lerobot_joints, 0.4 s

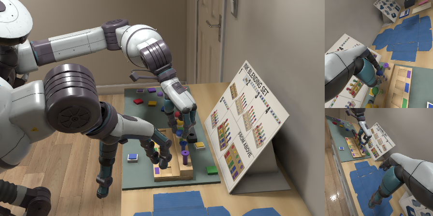R joints 88 112 -34 101 127 -75 -32, 499 -636 291, 0 0 -100, 87 50 0, 119, tips 21 -14 152, 30 130 154, 6 130 155. L joints 132 11 -85 95 77 -63 32, 699 -273 140, 1 -2 -100, -56 83 -2, 11, tips 21 -35 153, 24 -75 155, 9 -56 80. Torso joints 279. Base. Camera 443 -1235 763, 18 86 -48, 98 -22 -3
{"right_j1.pos": 88.0, "right_j2.pos": 112.2, "right_j3.pos": -34.2, "right_j4.pos": 100.8, "right_j5.pos": 126.9, "right_j6.pos": -74.5, "right_j7.pos": -32.0, "right_grip.pos": 100, "right_thumb_x.pos": 21.3, "right_thumb_y.pos": -13.5, "right_thumb_z.pos": 151.9, "right_index_x.pos": 29.9, "right_index_y.pos": 129.6, "right_index_z.pos": 153.6, "right_middle_x.pos": 5.8, "right_middle_y.pos": 130.3, "right_middle_z.pos": 154.5, "left_j1.pos": 132.3, "left_j2.pos": 11.4, "left_j3.pos": -84.5, "left_j4.pos": 95.2, "left_j5.pos": 77.4, "left_j6.pos": -62.8, "left_j7.pos": 32.0, "left_grip.pos": 9, "left_thumb_x.pos": 21.0, "left_thumb_y.pos": -34.6, "left_thumb_z.pos": 153.3, "left_index_x.pos": 24.1, "left_index_y.pos": -75.3, "left_index_z.pos": 154.8, "left_middle_x.pos": 8.8, "left_middle_y.pos": -56.0, "left_middle_z.pos": 79.8, "t1.pos": 278.7, "forward.pos": 0.0, "left.pos": 0.0, "turn_left.pos": 0.0}

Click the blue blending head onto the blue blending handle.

{"right_j1.pos": 88.0, "right_j2.pos": 112.2, "right_j3.pos": -34.3, "right_j4.pos": 100.8, "right_j5.pos": 126.9, "right_j6.pos": -74.5, "right_j7.pos": -32.0, "right_grip.pos": 100, "right_thumb_x.pos": 21.3, "right_thumb_y.pos": -13.4, "right_thumb_z.pos": 152.0, "right_index_x.pos": 30.0, "right_index_y.pos": 129.5, "right_index_z.pos": 153.6, "right_middle_x.pos": 5.7, "right_middle_y.pos": 130.2, "right_middle_z.pos": 154.5, "left_j1.pos": 131.1, "left_j2.pos": 11.7, "left_j3.pos": -85.3, "left_j4.pos": 94.6, "left_j5.pos": 76.2, "left_j6.pos": -61.6, "left_j7.pos": 31.2, "left_grip.pos": 0, "left_thumb_x.pos": 22.3, "left_thumb_y.pos": -42.2, "left_thumb_z.pos": 151.7, "left_index_x.pos": 24.6, "left_index_y.pos": -68.3, "left_index_z.pos": 153.3, "left_middle_x.pos": 8.8, "left_middle_y.pos": -55.8, "left_middle_z.pos": 78.4, "t1.pos": 279.7, "forward.pos": 0.0, "left.pos": 0.1, "turn_left.pos": 0.0}
